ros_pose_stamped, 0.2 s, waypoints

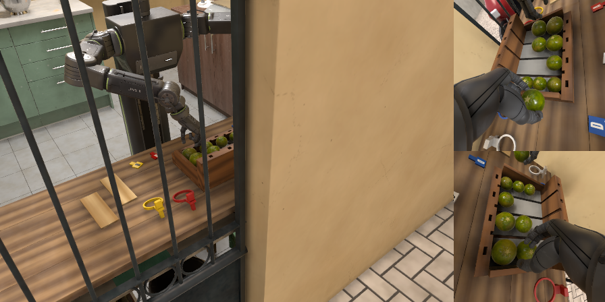R 553 -112 119, -12 -21 -97, 55 80 -24, 30, tips 13 18 105, 20 60 105, 5 61 105, -8 34 55, -18 33 50. L 540 162 118, -15 10 -98, -63 76 18, 26, tips 13 -13 104, 13 -65 105, 5 -38 53, -8 -35 47, -18 -35 43. Base. Camera 1519 -639 841, -67 47 -57, 59 80 -3
right_pose: {position: {x: 0.5529, y: -0.1120, z: 0.1187}, orientation: {x: -0.291, y: -0.949, z: 0.119, w: 0.024}}
right_gripper: {position: 0.0305}
right_thumb: {thumb_x: 0.0127, thumb_y: 0.0176, thumb_z: 0.1048}
right_index: {index_x: 0.0198, index_y: 0.0604, index_z: 0.1051}
right_middle: {middle_x: 0.0053, middle_y: 0.0611, middle_z: 0.1052}
right_ring: {ring_x: -0.0080, ring_y: 0.0337, ring_z: 0.0552}
right_little: {little_x: -0.0175, little_y: 0.0331, little_z: 0.0496}
left_pose: {position: {x: 0.5400, y: 0.1619, z: 0.1178}, orientation: {x: 0.342, y: -0.935, z: -0.075, w: 0.054}}
left_gripper: {position: 0.0260}
left_thumb: {thumb_x: 0.0128, thumb_y: -0.0130, thumb_z: 0.1042}
left_index: {index_x: 0.0128, index_y: -0.0654, index_z: 0.1051}
left_middle: {middle_x: 0.0050, middle_y: -0.0377, middle_z: 0.0533}
left_ring: {ring_x: -0.0084, ring_y: -0.0351, ring_z: 0.0475}
left_little: {little_x: -0.0184, little_y: -0.0350, little_z: 0.0431}
base: {forward: 0.0000, left: 0.0000, turn_left: 0.000}

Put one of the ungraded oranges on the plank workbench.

right_pose: {position: {x: 0.5726, y: -0.0624, z: 0.1299}, orientation: {x: -0.353, y: -0.931, z: 0.091, w: 0.026}}
right_gripper: {position: 0.0307}
right_thumb: {thumb_x: 0.0122, thumb_y: 0.0170, thumb_z: 0.1040}
right_index: {index_x: 0.0194, index_y: 0.0609, index_z: 0.1057}
right_middle: {middle_x: 0.0053, middle_y: 0.0613, middle_z: 0.1052}
right_ring: {ring_x: -0.0081, ring_y: 0.0338, ring_z: 0.0551}
right_little: {little_x: -0.0173, little_y: 0.0331, little_z: 0.0497}
left_pose: {position: {x: 0.5274, y: 0.2014, z: 0.0801}, orientation: {x: 0.345, y: -0.933, z: -0.083, w: 0.068}}
left_gripper: {position: 0.0107}
left_thumb: {thumb_x: 0.0136, thumb_y: -0.0259, thumb_z: 0.1023}
left_index: {index_x: 0.0144, index_y: -0.0530, index_z: 0.1033}
left_middle: {middle_x: 0.0050, middle_y: -0.0378, middle_z: 0.0531}
left_ring: {ring_x: -0.0085, ring_y: -0.0352, ring_z: 0.0472}
left_little: {little_x: -0.0179, little_y: -0.0342, little_z: 0.0436}
base: {forward: 0.0001, left: 0.0001, turn_left: 0.000}
